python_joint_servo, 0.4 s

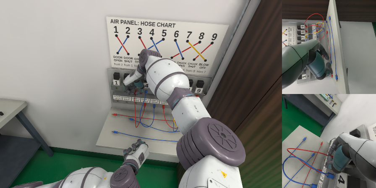R joints 96 0 -75 51 92 -77 -60, 808 203 211, 18 -15 -97, -26 94 -20, 0, tips 25 43 133, 28 70 136, 8 56 78. L joints 31 20 -51 124 -35 -94 -2, 576 86 69, 40 71 -57, -89 46 -6, 3, tips 24 -42 133, 26 -75 136, 9 -54 93. Torso joints 537. Base. Camera 276 -102 708, 70 35 -63, 48 -88 4
right.servo_j([1.674, -0.002, -1.309, 0.891, 1.610, -1.344, -1.056])
right.gripper.move(0.000)
right.move_thumb(0.025, 0.043, 0.133)
right.move_index(0.028, 0.070, 0.136)
right.move_middle(0.008, 0.056, 0.078)
left.servo_j([0.536, 0.343, -0.883, 2.166, -0.614, -1.641, -0.040])
left.gripper.move(0.003)
left.move_thumb(0.024, -0.042, 0.133)
left.move_index(0.026, -0.075, 0.136)
left.move_middle(0.009, -0.054, 0.093)
torso.move(0.537)
base.move(0.000, 0.000, 0.000)

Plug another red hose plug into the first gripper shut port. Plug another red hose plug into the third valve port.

right.servo_j([1.675, -0.003, -1.307, 0.889, 1.610, -1.345, -1.057])
right.move_thumb(0.025, 0.047, 0.132)
right.move_index(0.028, 0.065, 0.133)
left.move_index(0.027, -0.076, 0.135)
left.move_middle(0.009, -0.055, 0.093)
